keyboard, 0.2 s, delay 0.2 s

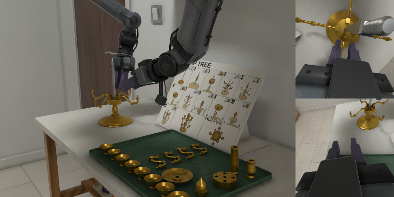R -59 223 1054, -61 44 66, 74 3 67, 30. L -129 301 1409, -18 93 -30, -86 0 51, 21. Base. Camera 450, -1 25 97, 100 2 0

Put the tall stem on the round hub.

R> d26 f6 s13 k2 e7 l1 z5 L> a6 r11 w10 q6
